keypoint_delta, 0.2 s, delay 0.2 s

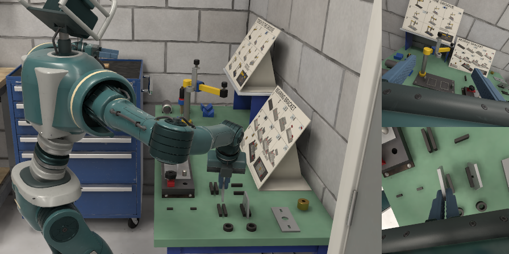R 125 643 1178, 0 94 33, 100 1 -4, 5. L -302 393 1818, 99 12 11, 12 -8 -99, 110. Base. Camera 750, 1 36 93, 100 -4 0

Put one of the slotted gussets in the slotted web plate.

R446442580532505487518505471 L500500500 B500500500
